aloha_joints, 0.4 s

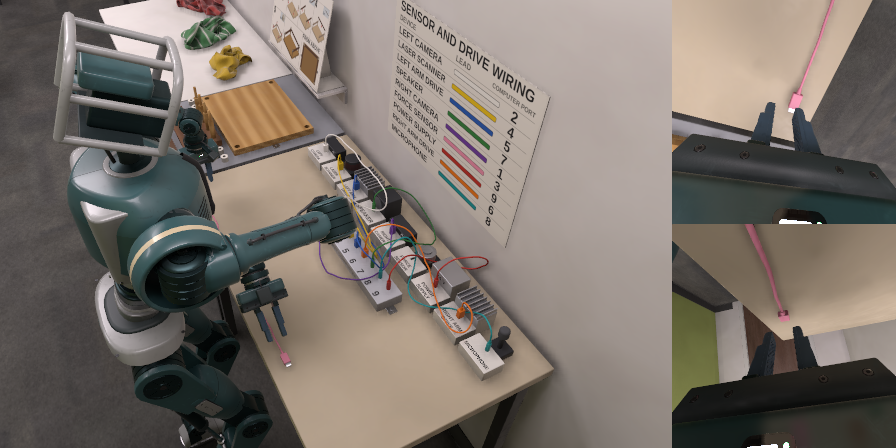R joints 86 -4 -137 117 92 -93 32, 214 -177 51, 0 -77 -63, 100 1 -1, 25. L joints 76 104 -110 125 72 -60 -62, 239 443 61, 2 -1 -100, -100 -7 -2, 25. Torso joints 438. Base. Camera -12 -936 1167, 33 64 -70, 89 -46 0
[1.333, 1.819, -1.924, 2.177, 1.259, -1.046, -1.074, 0.23, 1.502, -0.063, -2.396, 2.037, 1.605, -1.623, 0.550, 0.23, 0.438, 0.000, 0.000, 0.000]

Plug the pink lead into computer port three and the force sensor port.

[1.292, 1.835, -1.944, 2.198, 1.210, -1.032, -1.132, 0.23, 1.503, -0.062, -2.395, 2.038, 1.605, -1.623, 0.549, 0.23, 0.438, 0.000, 0.000, 0.000]
